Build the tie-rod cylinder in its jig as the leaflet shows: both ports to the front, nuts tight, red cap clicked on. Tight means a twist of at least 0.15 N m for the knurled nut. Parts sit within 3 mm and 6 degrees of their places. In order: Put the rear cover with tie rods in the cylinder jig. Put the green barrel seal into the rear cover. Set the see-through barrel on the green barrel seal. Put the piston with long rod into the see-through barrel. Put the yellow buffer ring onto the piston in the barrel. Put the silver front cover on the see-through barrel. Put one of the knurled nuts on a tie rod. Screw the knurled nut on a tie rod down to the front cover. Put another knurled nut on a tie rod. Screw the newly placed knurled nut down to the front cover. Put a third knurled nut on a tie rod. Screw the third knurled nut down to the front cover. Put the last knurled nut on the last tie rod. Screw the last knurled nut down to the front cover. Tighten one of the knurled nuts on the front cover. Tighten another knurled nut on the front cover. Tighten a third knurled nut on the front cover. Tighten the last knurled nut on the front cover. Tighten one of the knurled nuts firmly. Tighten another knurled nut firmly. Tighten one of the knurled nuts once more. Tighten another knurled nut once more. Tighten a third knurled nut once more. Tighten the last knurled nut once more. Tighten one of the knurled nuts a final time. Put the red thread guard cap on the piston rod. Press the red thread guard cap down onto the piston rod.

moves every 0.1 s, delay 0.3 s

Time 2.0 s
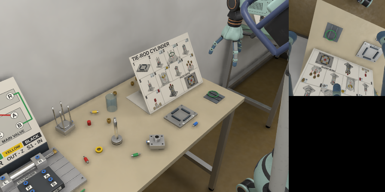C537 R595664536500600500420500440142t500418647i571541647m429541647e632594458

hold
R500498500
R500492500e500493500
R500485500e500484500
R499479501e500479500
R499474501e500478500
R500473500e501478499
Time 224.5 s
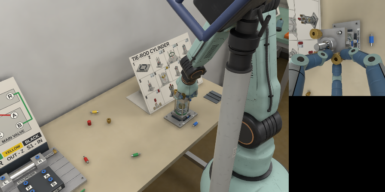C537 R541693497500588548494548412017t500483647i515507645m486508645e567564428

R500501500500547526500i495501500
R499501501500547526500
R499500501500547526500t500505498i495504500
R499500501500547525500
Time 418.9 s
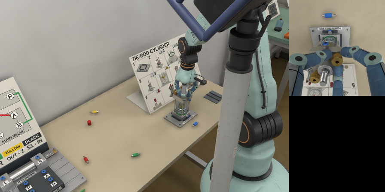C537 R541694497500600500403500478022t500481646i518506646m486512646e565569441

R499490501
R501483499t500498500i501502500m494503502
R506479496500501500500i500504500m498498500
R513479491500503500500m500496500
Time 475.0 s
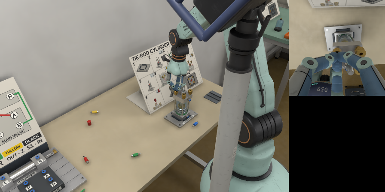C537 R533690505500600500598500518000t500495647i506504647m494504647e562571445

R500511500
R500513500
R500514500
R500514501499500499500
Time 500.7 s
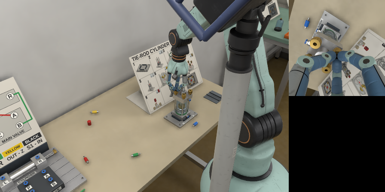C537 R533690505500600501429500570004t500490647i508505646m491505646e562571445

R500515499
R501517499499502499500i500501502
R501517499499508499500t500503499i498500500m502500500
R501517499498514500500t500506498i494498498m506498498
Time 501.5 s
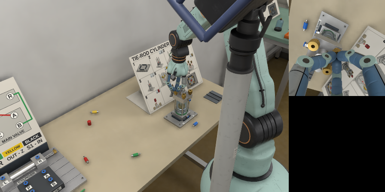C537 R533690505499600501439499579002t500491646i509504645m493505644e562572446

R499516500499518500500
R499515500499513499500
R498515500499507499500
hold
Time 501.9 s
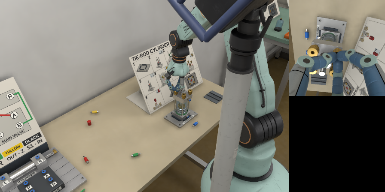C537 R533690505499600501465499594000t500492645i509503644m496505644e562572446

hold
R498510500
R498505500
R498499500
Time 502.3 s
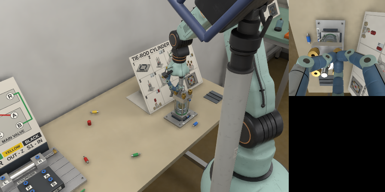C537 R533690505500600500473500596000t500492645i509502644m496506644e561572446

R499495499
R500495500m502497498
Rt500498501i501502502m497500502
R500500500
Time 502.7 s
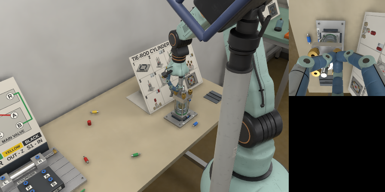C537 R533690505500600500473500596000t500492646i508503645m494505645e562571445

hold
hold
hold
R499497503500493500500
R499495507500486500500
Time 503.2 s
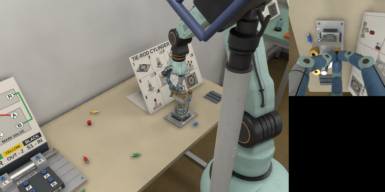C537 R533689505500600500473500596003t500490647i509505647m492505647e562571445

R499495508500483500500
R500497509500483500500
R501498509500482500500
R502498508500483500500
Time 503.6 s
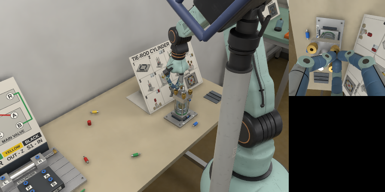C537 R532687507500600500458500591003t500490647i509505647m492505647e562571445

R504499508500483500500
R505499507500483500500
R506500506500483500500
R507501505500483500500
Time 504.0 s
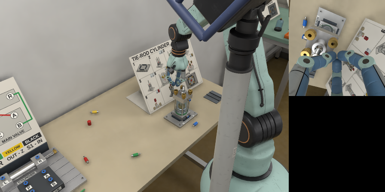C537 R534686512500600500433500574003t500490647i509505647m492505647e562572447

R508501504500483500500
R508501503500483500500
R508502501500483500500
R509504500500483500500
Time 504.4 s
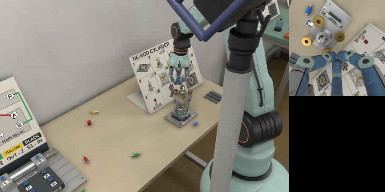C537 R536686514500600500418500557003t500490647i509505647m492505647e563573448

R508505499500483500500
R507505499501484500500
R505504499501490500500
hold
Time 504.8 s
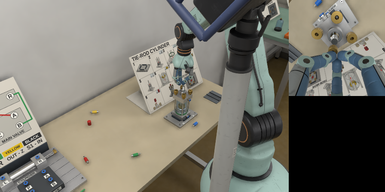C537 R540687514500600500406500534003t500490647i509505647m492505647e564573449

hold
hold
R500502500
R500505500
R500508500
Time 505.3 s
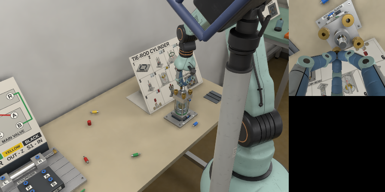C537 R541688514500600500403500526003t500490647i509505647m492505647e565572449

R500508500
R501510500i500501500
R501513500
R501515500
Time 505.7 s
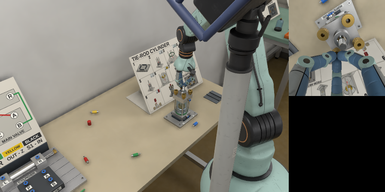C537 R541690514499600501403499526003t500490647i508504646m491504646e564573449

R501517500499501499500
R501517500498507499500i500502502
R501517500498514499500t500501500i501502501m499501501
R501517499499518500500t500504498i496499499m503498499
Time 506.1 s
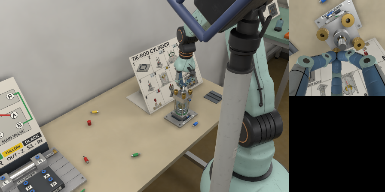C537 R541690514499600501404499527003t500490647i509504645m492504645e564573450

R500517499499520500500t500505498i494498498m504497498
R500517499499521499500t500505498
R499516499499521499500
R499516499499517500500
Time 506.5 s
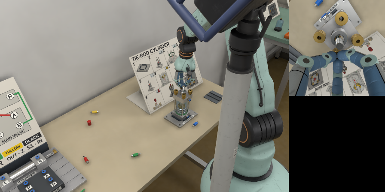C537 R541690514499600501413499549002t500491646i510503644m494506644e564573450

R499516499499513500500
R499516499499508500500
hold
hold
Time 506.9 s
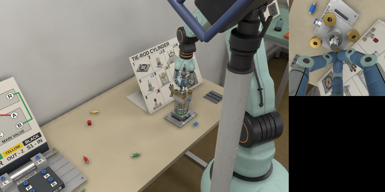C537 R542690514500600501428499569001t500492645i511502644m496505644e564573450

R498510499
R498505499
R499499500
R499495500
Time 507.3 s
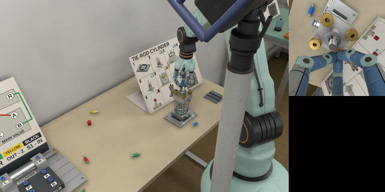C537 R542690514500600501429499570001t500492645i510502644m495505644e564573450

R500495500
Rt500498501i500502502m497501502
R500500500
Rm497500502
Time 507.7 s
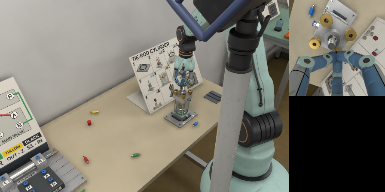C537 R541689513500600500429500570000t500492646i508503645m495505644e564573449

Ri500501500
hold
R500499500
R500493500
R499485500t500494500i505503500m495503500
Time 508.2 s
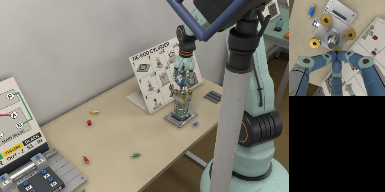C537 R541689513500600500429500571003t500490647i508505646m491505647e564573449

R494481498t500484500i514508500m486508500
R487480496500501500500t500485500
R474482495500502500500
R462486493499502500500
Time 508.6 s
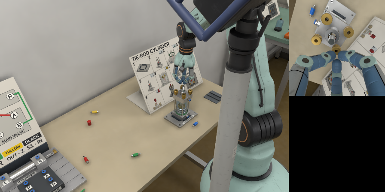C537 R540683513500600500429500571015t500484647i513507646m487508647e565571446

R453491492499503500500
R449495491500503500500
R448497490500503500500
R448499490500503500500
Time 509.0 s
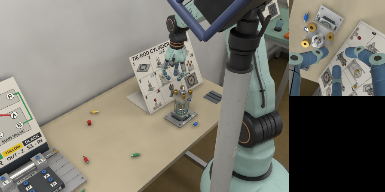C537 R525677511500600500432500573035t500474647i522513646m477513647e561571444

R448500491500503501500
R448502491500503501500
R449504491500503501500
R449508491500503501500
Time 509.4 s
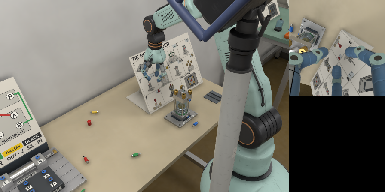C537 R502676506501600500435500576036t500474647i522513646m477513647e551575445

R450513491500503501500
R451518491500503501500
R454522491500503501500
R455526491500503501500
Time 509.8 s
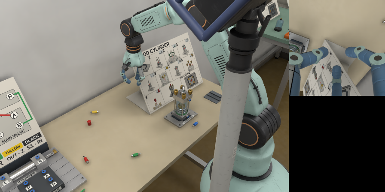C537 R478680502501600500439500580036t500474647i522513646m477513647e539582448

R457531492500503501500
R460533493500503501500
R461535493500503501500
R462537492500503501500
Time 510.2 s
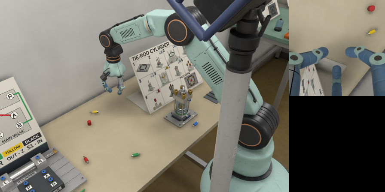C537 R460690499501600500443500582036t500474647i522513646m477513647e525595451

R463537493500503501500
R464537494500503501500
R468532496
R472528496501502501500
